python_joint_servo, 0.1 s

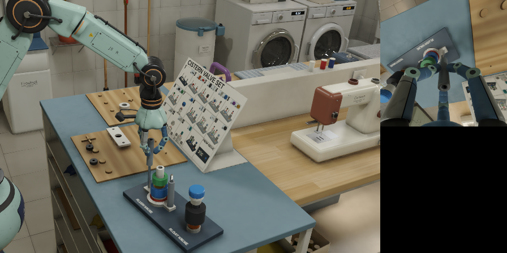R joints 14 19 101 2 55 -62, 464 -115 175, 0 0 -100, 68 73 0, 14, tips 0 -15 146, 13 7 146, -14 7 147. Torso joints 300. Base. Camera 73 -1218 902, 37 79 -48, 92 -39 6
arm.servo_j([0.242, 0.324, 1.755, 0.028, 0.960, -1.078])
arm.gripper.move(0.014)
arm.move_thumb(0.000, -0.015, 0.146)
arm.move_index(0.013, 0.007, 0.146)
arm.move_middle(-0.014, 0.007, 0.147)
torso.move(0.300)
base.move(0.000, 0.000, 0.000)

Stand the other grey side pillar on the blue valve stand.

arm.servo_j([0.242, 0.344, 1.765, 0.029, 0.929, -1.078])
arm.gripper.move(0.000)
arm.move_thumb(0.000, -0.007, 0.143)
arm.move_index(0.002, 0.003, 0.141)
arm.move_middle(-0.002, 0.001, 0.141)
